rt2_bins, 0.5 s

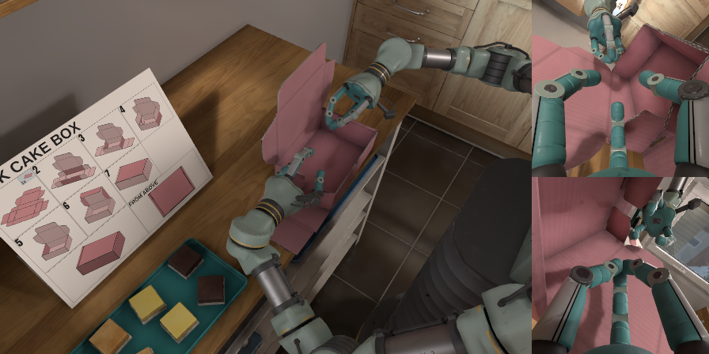R 556 -57 965, 13 92 -38, 5 37 93, 0, tips 0 -4 146, 3 6 147, -7 4 146. L 536 82 956, 7 -100 -4, -90 -5 -44, 48, tips 0 33 146, 30 -17 146, -22 -17 145. Base. Camera 246 633 1686, 37 -50 -78, -80 -61 1

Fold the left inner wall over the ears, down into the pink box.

0 128 128 117 128 128 128 195 128 128 128 128 128 128 128 128 128 128 128 128 128 128 128 158 128 128 128 128 128 128 128 128 128 128 128 128
